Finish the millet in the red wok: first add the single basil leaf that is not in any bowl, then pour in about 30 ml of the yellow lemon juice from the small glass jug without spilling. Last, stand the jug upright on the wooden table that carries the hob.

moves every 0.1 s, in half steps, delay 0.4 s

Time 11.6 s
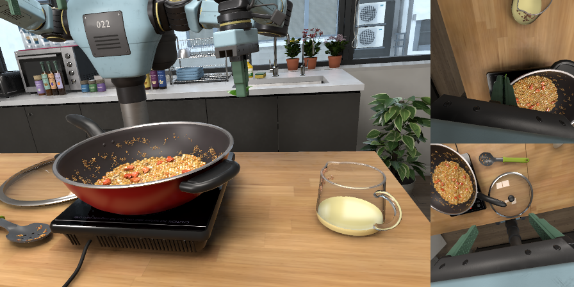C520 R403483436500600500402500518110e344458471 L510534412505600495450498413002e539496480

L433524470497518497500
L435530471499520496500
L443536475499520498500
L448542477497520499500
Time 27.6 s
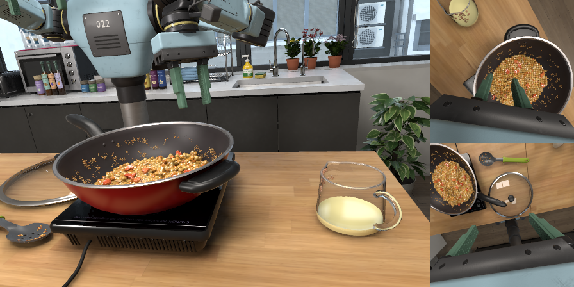C520 R403483436500600500402500518110e344458471 L490533393510597477414496449040e526499466

L577522485491506497500
L575526483489506498500
L574532481488506496500
L571538480488506496500
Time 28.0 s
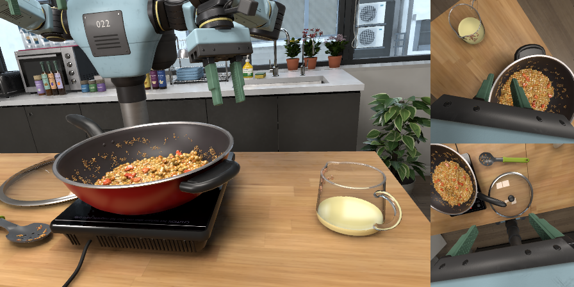C520 R403483436500600500402500518110e344458471 L507533391510594469412494454037e534497473

L564542478489508498500
L557544476489506498500
L551546476491506497500
L543546477491506497500
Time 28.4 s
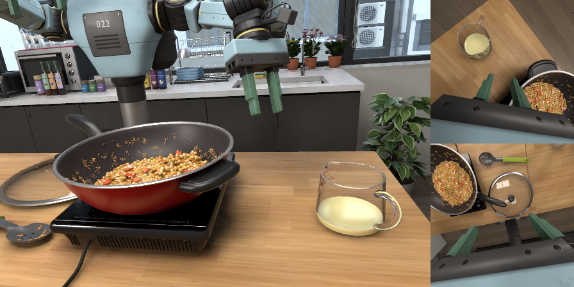C520 R403483436500600500402500518110e344458471 L523539387511591461409493458037e539497480

L533544478493504498500
L523540482
L514532485
L508524487
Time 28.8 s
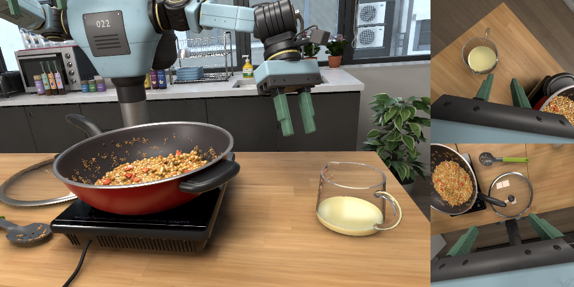C520 R403483436500600500402500518110e344458471 L536549382510588453407492464037e540499482

L503516491
L502512493
L501506496
L501502497
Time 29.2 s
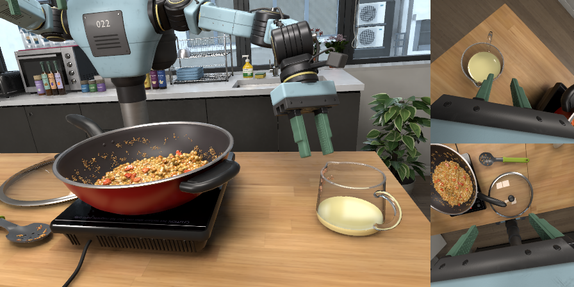C520 R403483436500600500402500518110e344458471 L542557378510586451407491466037e537503480

hold
hold
hold
hold
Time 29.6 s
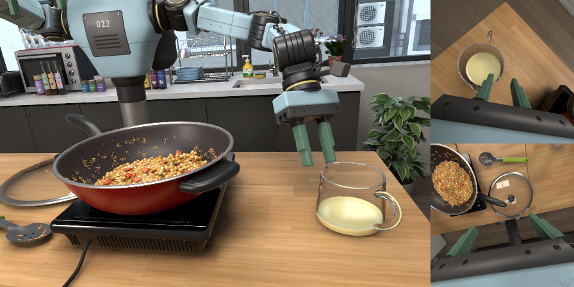C520 R403483436500600500402500518110e344458471 L542560376510586451407491466037e535504478

hold
hold
hold
hold
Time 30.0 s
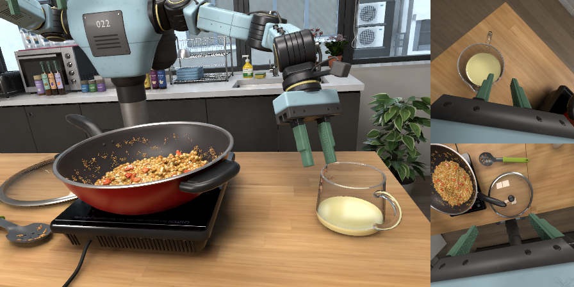C520 R403483436500600500402500518110e344458471 L542560376510586451407491465037e535504478

hold
hold
hold
hold
